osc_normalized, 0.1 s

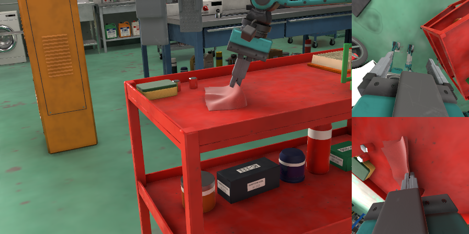R 459 -539 857, 33 9 -94, -91 -24 -34, 2. L 403 -74 1047, 0 0 -100, 0 -100 0, 94. Camera 215 338 1094, 40 -85 -33, -91 -40 -7

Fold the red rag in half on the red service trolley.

[0.000, 0.000, 0.000, 0.000, 0.000, 0.000, 1.00, 0.000, 0.000, 0.000, 0.000, 0.000, 0.000, -1.00]
